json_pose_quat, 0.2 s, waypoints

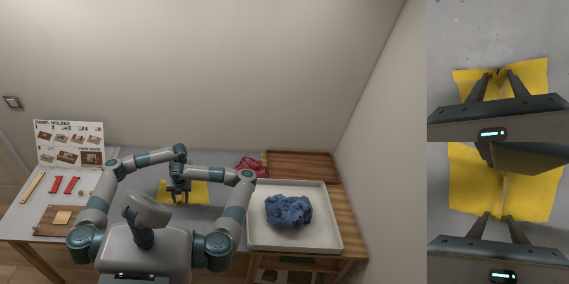R 507 -27 26, 0 0 -100, 5 -100 0, 56. L 640 -19 25, 0 1 -100, 6 -100 -1, 56. Base. Camera -354 -232 1349, 71 2 -70, 5 -100 2
{"right": {"position": [0.507, -0.027, 0.026], "rotation": [0.001, -1.000, -0.027, 0.000], "gripper": 0.056}, "left": {"position": [0.640, -0.019, 0.025], "rotation": [0.003, -1.000, -0.028, 0.000], "gripper": 0.056}, "base": [0.000, 0.000, 0.000]}

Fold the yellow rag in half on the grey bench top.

{"right": {"position": [0.507, -0.027, 0.019], "rotation": [0.001, -1.000, -0.026, -0.001]}, "left": {"position": [0.638, -0.018, 0.018], "rotation": [0.003, -1.000, -0.028, -0.001]}}
